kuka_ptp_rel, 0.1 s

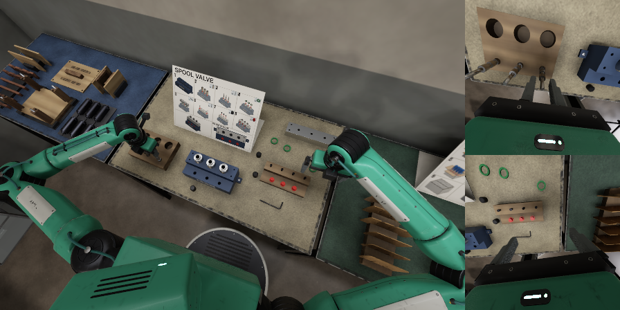R joints 100 59 -85 116 -80 99 -122, 504 -281 233, 0 0 -100, 0 -100 0, 110. L joints 80 78 -79 125 89 -92 41, 440 380 126, 0 0 -100, -10 -100 0, 28. Torso joints 595. Base. Camera 209 -113 942, 36 18 -92, 31 -95 -7

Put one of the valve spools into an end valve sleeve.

L: PTP_REL {A1 -0.12, A2 0.07, A3 -0.06, A4 -0.05, A5 -0.12, A6 0.14, A7 -0.13}
